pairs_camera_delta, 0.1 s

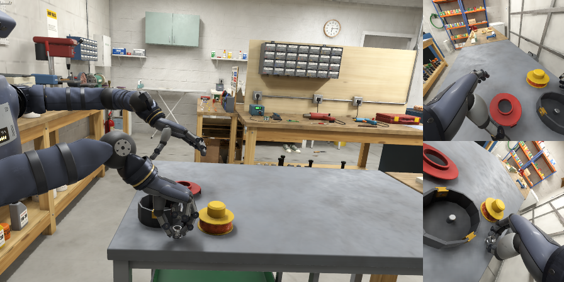R -78 195 636, 7 99 14, 92 -12 37, 13, tips 15 34 124, 23 63 125, 6 61 125, -10 42 56, -22 42 51. L -100 50 883, 12 96 -25, -99 8 -15, 96, tips 15 31 112, 21 -124 112, 4 -125 113, -13 -124 109, -29 -120 89. Camera 371, 6 -97 -24

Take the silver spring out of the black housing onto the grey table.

R: position x=-2 y=+4 z=+2 rotation rx=-0.1 ry=+0.0 rz=-0.1 grip=-13 thumb thumb_x=+1 thumb_y=+9 thumb_z=-3 index index_x=-1 index_y=-5 index_z=-1 middle middle_x=+0 middle_y=-3 middle_z=-2 ring ring_x=+0 ring_y=+0 ring_z=+0 little little_x=+1 little_y=+0 little_z=+0 | L: position x=+0 y=+0 z=+0 thumb thumb_x=+0 thumb_y=+0 thumb_z=+0 index index_x=+0 index_y=+0 index_z=-1 middle middle_x=+0 middle_y=+1 middle_z=+0 ring ring_x=+0 ring_y=+0 ring_z=+1 little little_x=+0 little_y=-1 little_z=-1
